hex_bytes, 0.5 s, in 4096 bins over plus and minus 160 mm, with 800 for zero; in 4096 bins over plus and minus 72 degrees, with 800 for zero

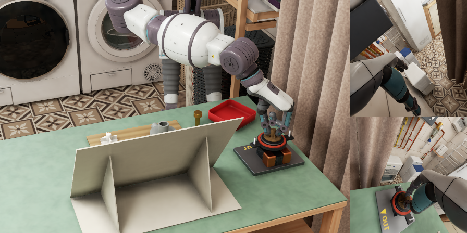R 306 928 1405, 0 100 0, 91 0 -41, 0, tips 23 44 153, 30 73 155, 9 55 86. L 944 836 1778, 0 100 0, -12 0 99, 119, tips 21 13 152, 30 -130 154, 6 -130 154. Camera 1035, 1 53 85, 100 -2 0

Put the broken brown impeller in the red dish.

8048027B3800800800FFF80D8047F88008008008008017C97FE804800800800800000800800800800800800800800800
